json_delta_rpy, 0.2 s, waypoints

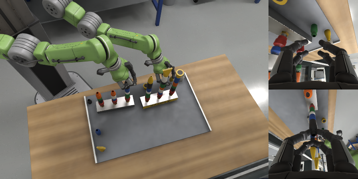R 610 220 256, 24 31 -92, -76 64 2, 9, tips 18 -11 145, 18 14 146, -18 5 145, -18 -4 145. L 674 436 92, 50 17 -85, -33 94 0, 28, tips 18 22 147, 18 -22 147, -18 -22 146, -18 22 147. Base. Camera 912 -56 992, -32 31 -89, 69 73 1

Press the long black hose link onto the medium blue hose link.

{"right": {"position": {"x": -0.9, "y": -1.0, "z": -8.0}, "rotation": {"roll": -0.5, "pitch": 0.3, "yaw": 0.0}, "grip": 0.00, "thumb": {"thumb_x": 0.0, "thumb_y": 10.0, "thumb_z": -4.0}, "index": {"index_x": 0.0, "index_y": -16.0, "index_z": -6.0}, "middle": {"middle_x": 0.0, "middle_y": -15.0, "middle_z": -7.0}, "ring": {"ring_x": 0.0, "ring_y": 15.0, "ring_z": -7.0}}, "left": {"position": {"x": 1.0, "y": 1.0, "z": -6.3}, "rotation": {"roll": -0.1, "pitch": 0.1, "yaw": 0.5}, "thumb": {"thumb_x": 0.0, "thumb_y": 0.7, "thumb_z": -0.5}, "index": {"index_x": 0.0, "index_y": 0.1, "index_z": 0.0}, "middle": {"middle_x": 0.0, "middle_y": 0.4, "middle_z": 0.1}, "ring": {"ring_x": 0.0, "ring_y": -0.4, "ring_z": -0.2}}, "base": {"forward": 0.1, "left": 0.0, "turn_left": 0.0}}
